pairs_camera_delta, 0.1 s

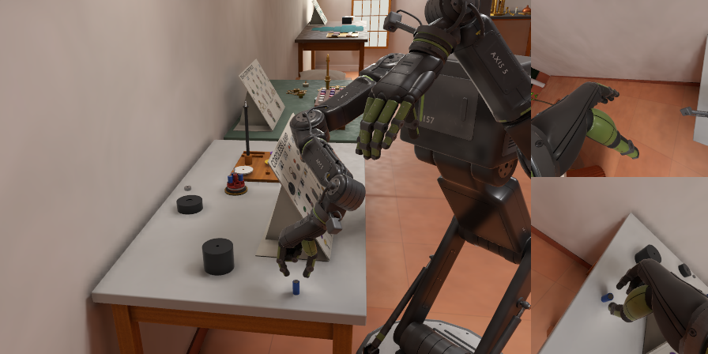R 69 213 1142, 3 92 40, -98 -4 17, 16, tips 15 24 125, 15 68 126, 6 43 75, -10 40 66, -21 39 59. L 199 -59 810, 3 92 40, 82 -26 52, 96, tips 15 12 123, 21 -106 124, 4 -106 125, -13 -107 122, -28 -104 102. Base. Camera 708, -3 -92 -40

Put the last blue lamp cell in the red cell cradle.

R: position x=+0 y=+13 z=+4 grip=-1 thumb thumb_x=+0 thumb_y=+0 thumb_z=+0 index index_x=+0 index_y=+0 index_z=+0 middle middle_x=+0 middle_y=+0 middle_z=+0 ring ring_x=+0 ring_y=+0 ring_z=+0 little little_x=+0 little_y=+0 little_z=+0 | L: position x=+0 y=+0 z=+0 rotation rx=+0.0 ry=+0.0 rz=-0.1 | base forward=+0 left=+0 turn_left=+0.0
